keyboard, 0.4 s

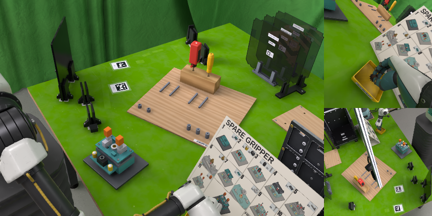R 160 1039 636, 0 100 0, 31 0 95, 2, tips 15 37 124, 25 57 125, 6 53 125, -10 43 56, -22 42 51. Base. Camera 1088, 2 66 75, 100 -3 0

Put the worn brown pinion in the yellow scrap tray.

> d1 f7 x2 thumb 1 0 0 index 0 -1 -1
